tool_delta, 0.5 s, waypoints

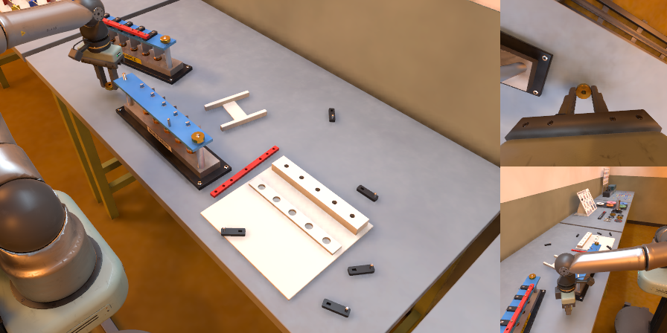R -408 741 1052, 0 100 1, -95 0 32, 28. Camera 782, 0 72 70, 100 1 0

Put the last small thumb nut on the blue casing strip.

R507486439500500500490
